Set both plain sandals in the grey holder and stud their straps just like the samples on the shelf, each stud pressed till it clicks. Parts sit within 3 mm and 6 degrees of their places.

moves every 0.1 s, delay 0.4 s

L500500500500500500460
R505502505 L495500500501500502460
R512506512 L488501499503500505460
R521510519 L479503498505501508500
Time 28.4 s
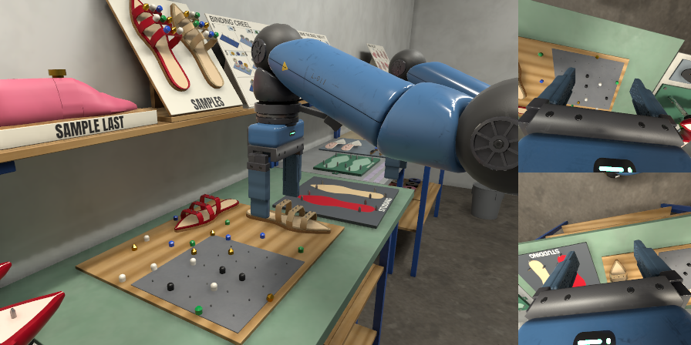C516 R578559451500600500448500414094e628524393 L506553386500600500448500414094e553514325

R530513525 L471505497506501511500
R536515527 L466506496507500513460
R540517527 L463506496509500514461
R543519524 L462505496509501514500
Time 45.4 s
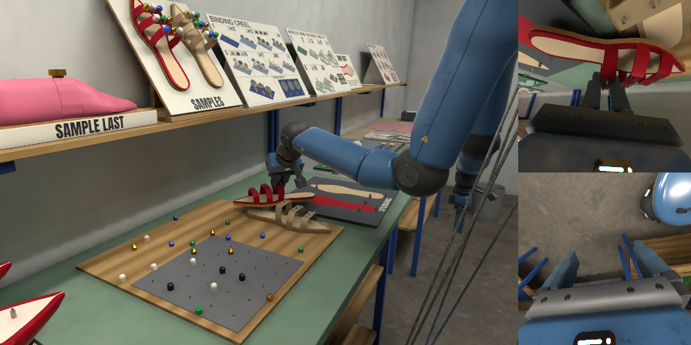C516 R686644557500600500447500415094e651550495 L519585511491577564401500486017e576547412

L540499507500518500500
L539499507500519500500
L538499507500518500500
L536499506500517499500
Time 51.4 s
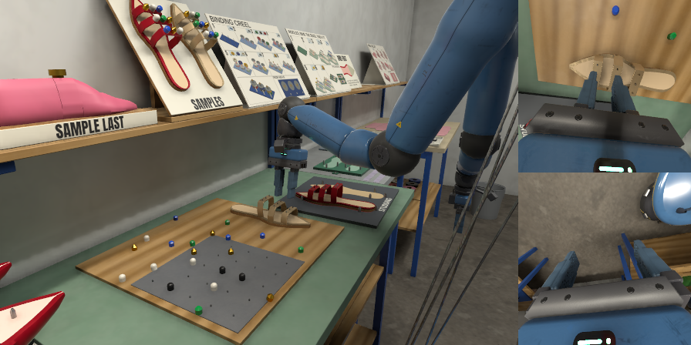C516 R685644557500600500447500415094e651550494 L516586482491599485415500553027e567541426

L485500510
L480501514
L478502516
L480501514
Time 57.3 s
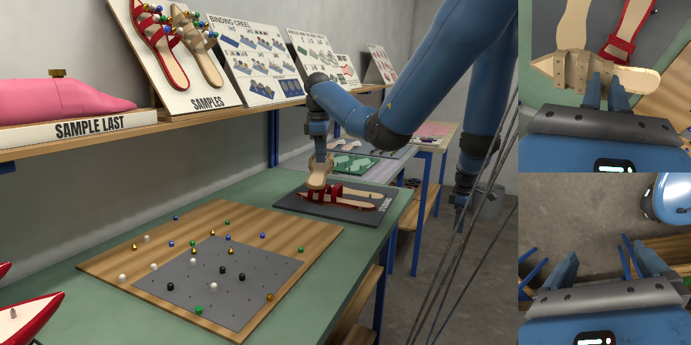C516 R685644557500600500447500415094e651550494 L551570525512598513481515403017e570533445

L514500510501482496500
L514501511501482497500
L514502511501482497500
L514504510501482496500
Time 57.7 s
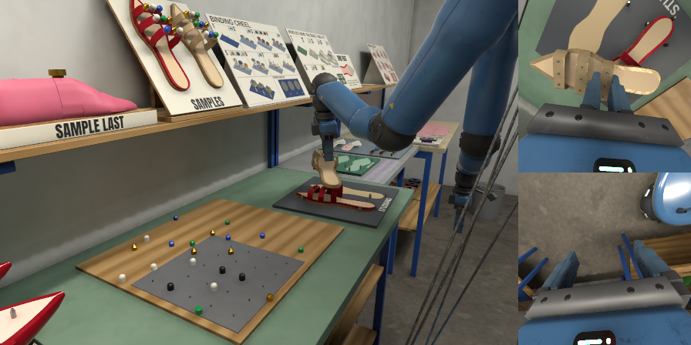C516 R685644557500600500447500415094e651550494 L556570529513598518506517402017e572533446

L514506510500482496500
L513507510499482496500
L513507510498482496500
L513509510497482497500
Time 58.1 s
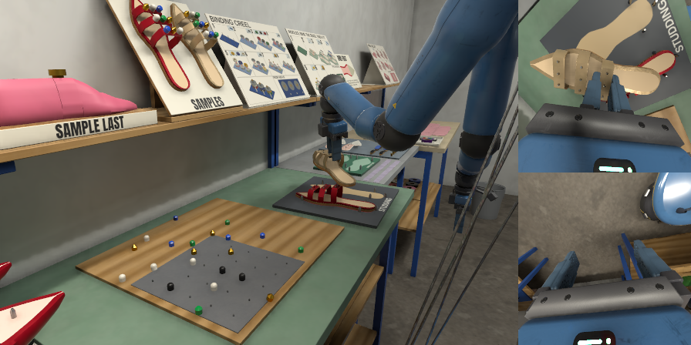C516 R686644557500600500447500415094e651550494 L563572535513597523537516409017e575533446

L513511509496482497500
L513512508496482497500
L513512507496482498500
L512513506495483498500
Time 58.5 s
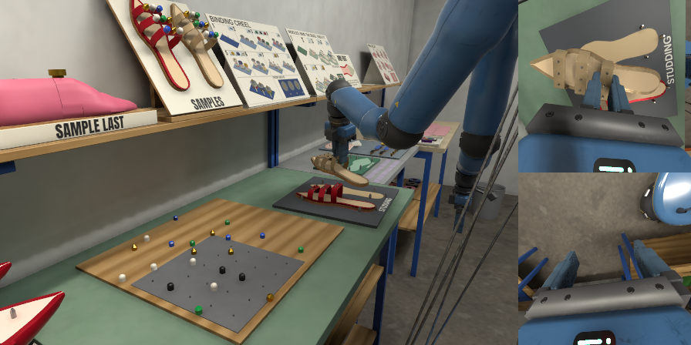C516 R685644557500600500447500415094e651550494 L568576539512597522559511420017e578532448

L511513507495485499500
L509511506496488499500
L506511504498492500500
L504508502499496500500
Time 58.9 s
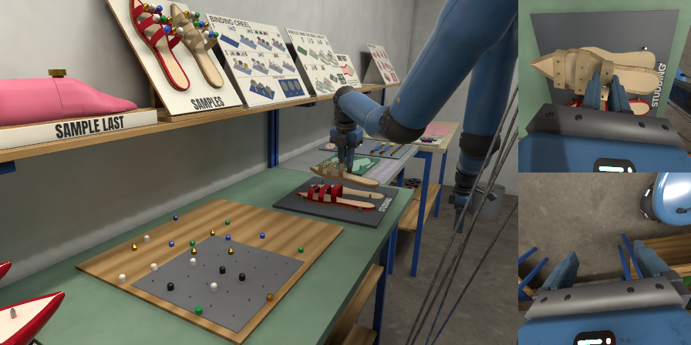C516 R686644557500600500447500415094e651550494 L573582542510598518579503439017e580529452

hold
hold
hold
hold
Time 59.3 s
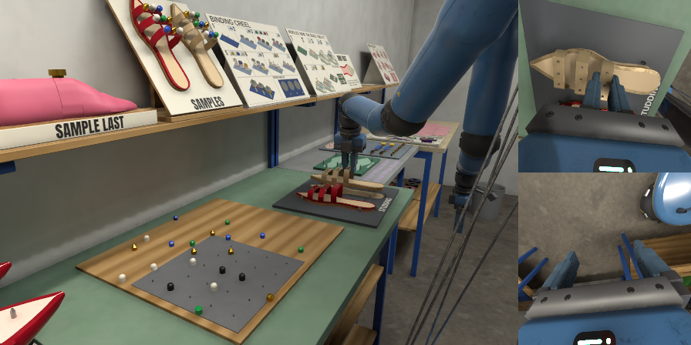C516 R686644557500600500447500415094e651550494 L576587544508598515586500449017e582526456

L500501499
L499504499
L500506499
L500507500
L500508500
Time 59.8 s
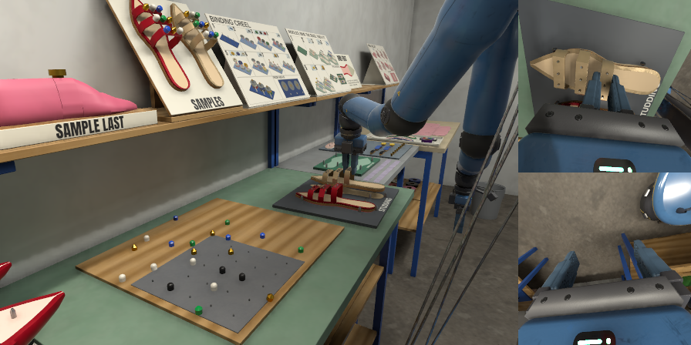C516 R685644557500600500447500415094e651550494 L576587544509598515586500449017e582526456

L500507500
L500505500
L500504499
hold
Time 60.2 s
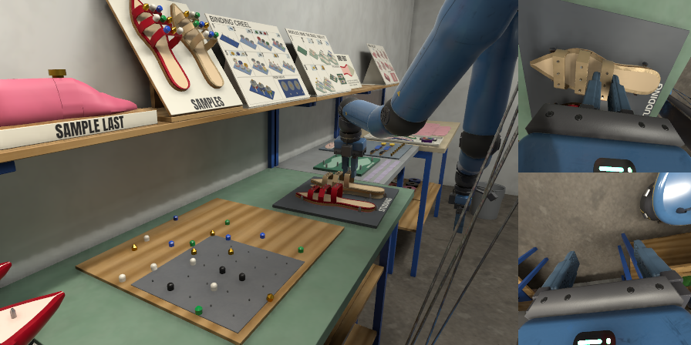C516 R685644557500600500447500415094e651550494 L576590544509598515586500449017e582526456

hold
hold
L500500500500500500514
L500500500500500500508
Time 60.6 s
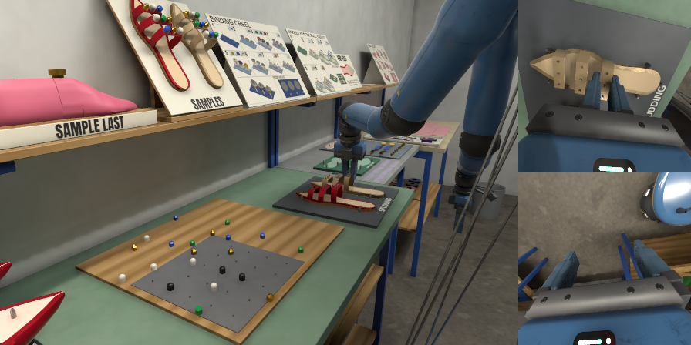C516 R686644557500600500447500415094e651550494 L576592544509598515586500449017e582526456

hold
hold
hold
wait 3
L499494499
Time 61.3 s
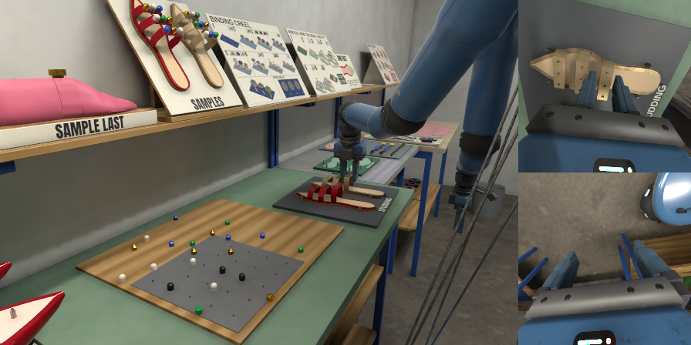C516 R685644557500600500447500415094e651550494 L576592544509598515586500449025e581526456

L497484498
L489481493500499500500
L476486483500498500500
L466493474501496499500
L461499470502493498500
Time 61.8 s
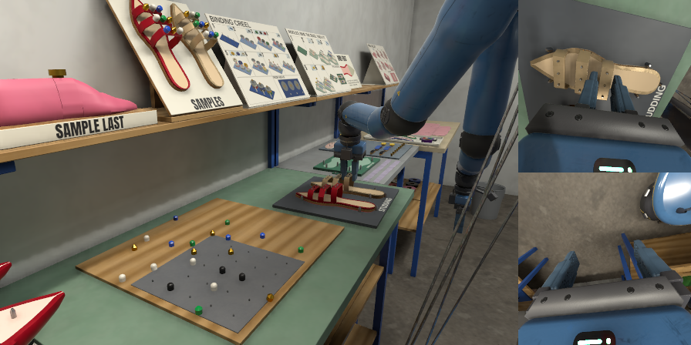C516 R686644557500600500447500415094e651550494 L576590544509598515586500449025e581527455

L459503469503490499500
L460504469503489499500
L459504470503490499500
L457503471503490499500
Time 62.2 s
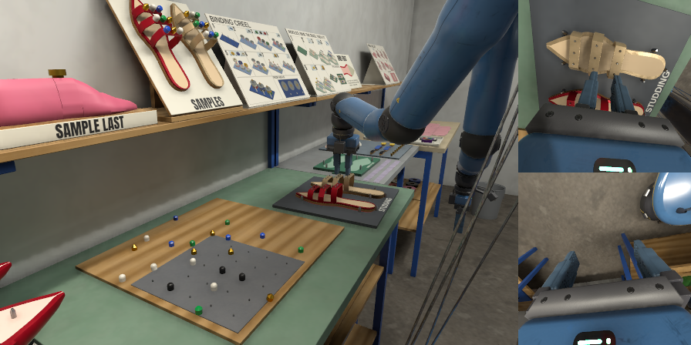C516 R686644557500600500447500415094e651550495 L562585534509598518589500455025e577533446

L457503471503490499500
L456504471503490499500
L457504471503490500500
L459503470503489500500
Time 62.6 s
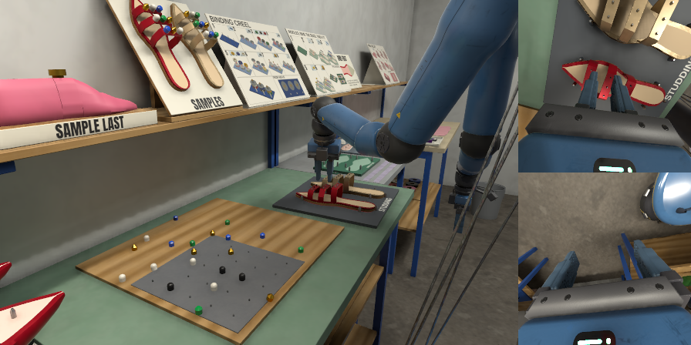C516 R685644557500600500447500415094e651550495 L546587522507597523595500468025e572539434

L459503469503489500500
L458503469503490500500
L457503470503490500500
L457504471503490500500
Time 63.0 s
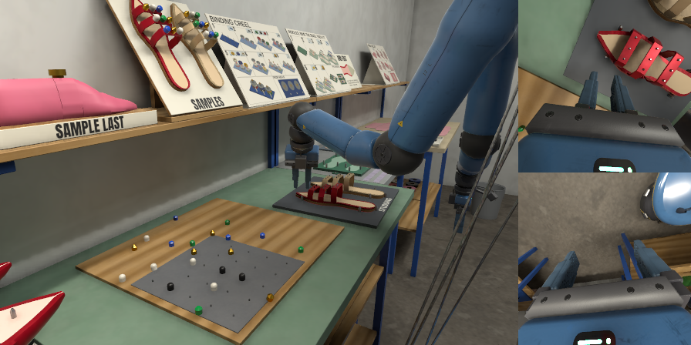C516 R685644557500600500447500415094e651550495 L527588509505596529599500483025e568542425

L457504470503490500500
L457503470503489501500
L457503469503489501500
L457503469503490501500
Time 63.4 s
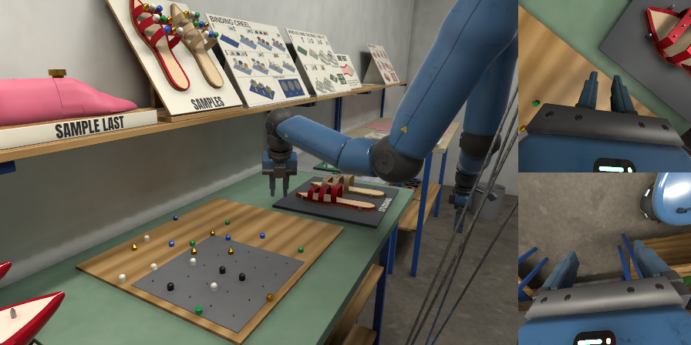C516 R686644557500600500447500415094e651550495 L509590496500594534600500499025e564543419

L457503469503490501500
L457504469503489501500
L457503469503489501500
L458501470503490502500
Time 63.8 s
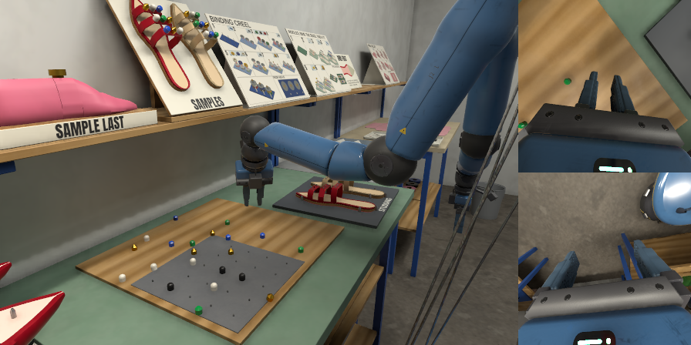C516 R685644557500600500447500415094e651550494 L490591482494592538599500515025e558542415

L457501470503490502500
L457502470503489502500
L458502471503490502500
L461503472503491502500
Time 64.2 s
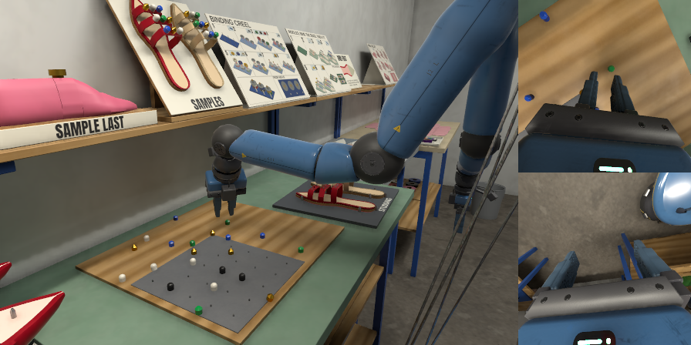C516 R685644557500600500447500415094e651550494 L468593467486590542595500532025e550539412

L469504477502493501500
L480506485501496501500
L490505492500498501500
L497502497
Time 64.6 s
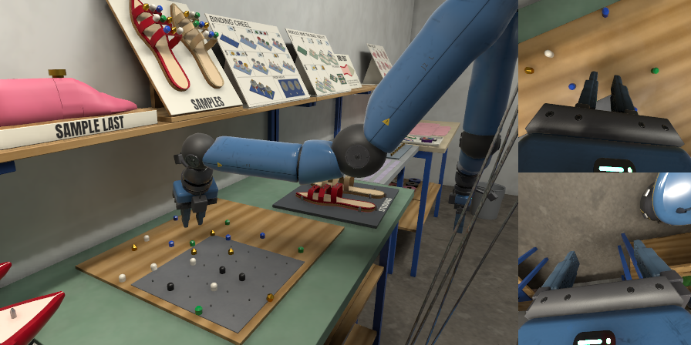C516 R685644557500600500447500415094e651550494 L452594456479587543590500544025e540534408

hold
hold
hold
L500506499
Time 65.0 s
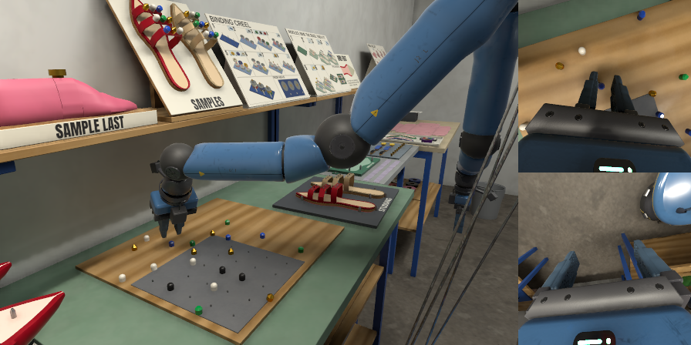C516 R685644557500600500447500415094e651550494 L444596450475587543587500549025e535531407

L500513498
L499514498
L500511499
L500506500
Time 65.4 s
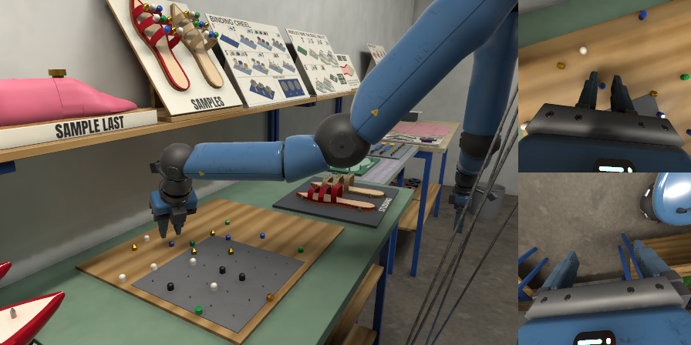C516 R686644557500600500447500415094e651550494 L444596450475587543587500549025e535531407

L500502500
hold
hold
L501500500500500500475
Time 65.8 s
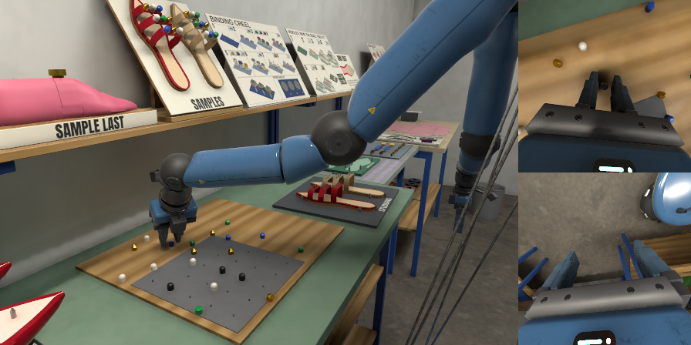C516 R685644557500600500447500415094e651550494 L444602450475587543587500549025e534530407

hold
hold
hold
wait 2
L502495501
